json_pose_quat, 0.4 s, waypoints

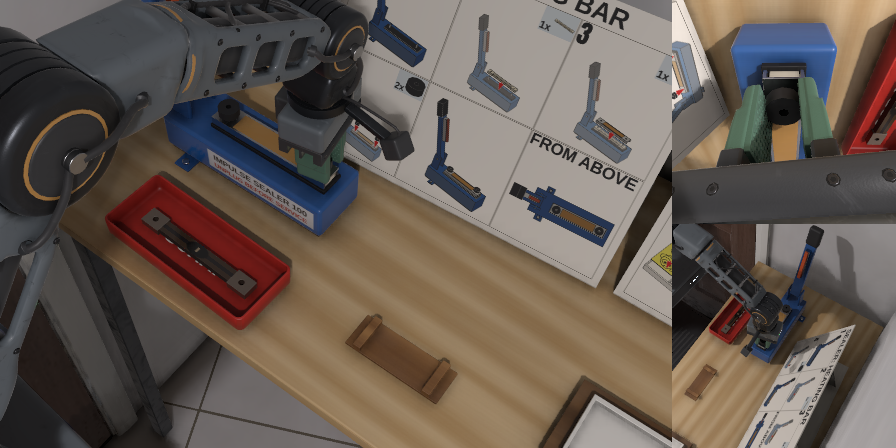R 562 22 95, 1 0 -100, -97 -24 0, 24. Camera 107 -375 815, 45 37 -81, 65 -76 2
{"arm": {"position": [0.562, 0.022, 0.095], "rotation": [0.000, -0.788, 0.616, -0.004], "gripper": 0.024}}

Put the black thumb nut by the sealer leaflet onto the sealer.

{"arm": {"position": [0.562, 0.023, 0.093], "rotation": [0.001, -0.544, 0.839, -0.002], "gripper": 0.018}}
